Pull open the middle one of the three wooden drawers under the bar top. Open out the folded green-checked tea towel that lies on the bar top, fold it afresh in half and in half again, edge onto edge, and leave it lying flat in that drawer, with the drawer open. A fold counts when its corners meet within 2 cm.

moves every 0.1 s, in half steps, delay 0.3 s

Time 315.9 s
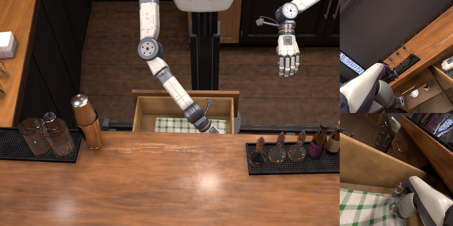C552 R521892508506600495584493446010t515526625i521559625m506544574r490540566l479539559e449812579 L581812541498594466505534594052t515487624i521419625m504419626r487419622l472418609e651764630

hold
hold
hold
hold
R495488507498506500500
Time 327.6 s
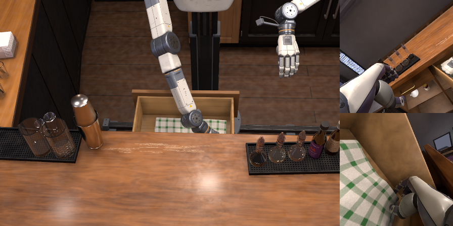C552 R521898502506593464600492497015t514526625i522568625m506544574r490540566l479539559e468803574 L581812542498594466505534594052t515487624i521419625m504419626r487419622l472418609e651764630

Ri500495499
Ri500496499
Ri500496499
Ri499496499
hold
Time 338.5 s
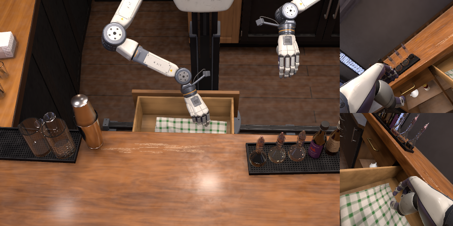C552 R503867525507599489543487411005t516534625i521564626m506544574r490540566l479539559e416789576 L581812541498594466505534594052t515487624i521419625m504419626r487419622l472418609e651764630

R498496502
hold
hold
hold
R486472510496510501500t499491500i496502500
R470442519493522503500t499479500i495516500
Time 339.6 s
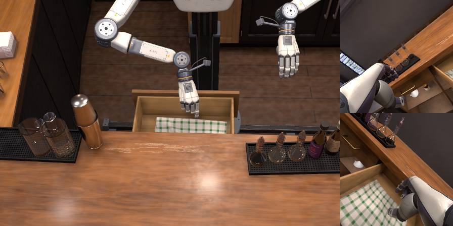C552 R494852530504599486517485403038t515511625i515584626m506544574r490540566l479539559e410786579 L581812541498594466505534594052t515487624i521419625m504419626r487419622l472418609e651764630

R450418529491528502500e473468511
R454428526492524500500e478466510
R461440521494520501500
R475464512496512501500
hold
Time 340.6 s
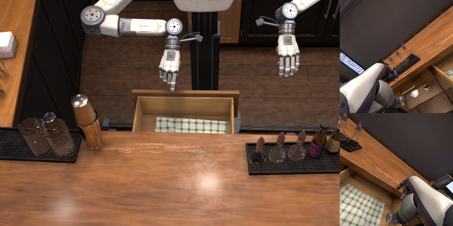C552 R476823540496597474485474405049t515503624i515590625m506544574r490540566l479539559e399774584 L581812541498594466505534594052t515487624i521419625m504419626r487419622l472418609e651764630

hold
hold
hold
hold
hold
hold
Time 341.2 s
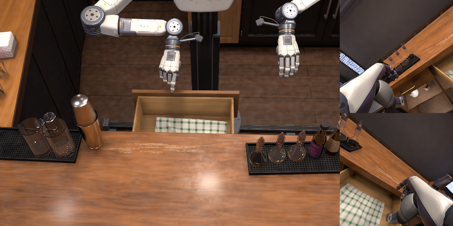C552 R476823540496597474485474405049t515503624i515590625m506544574r490540566l479539559e399774584 L581812541498594466505534594052t515487624i521419625m504419626r487419622l472418609e651764630

hold
hold
hold
hold
hold
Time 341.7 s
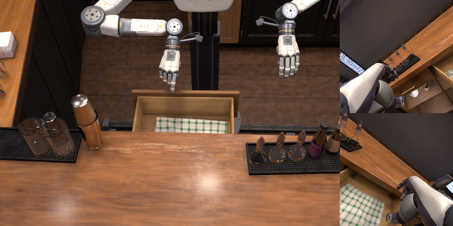C552 R476823540496597474485474405049t515503624i515590625m506544574r490540566l479539559e399774584 L581812541498594466505534594052t515487624i521419625m504419626r487419622l472418609e651764630

done
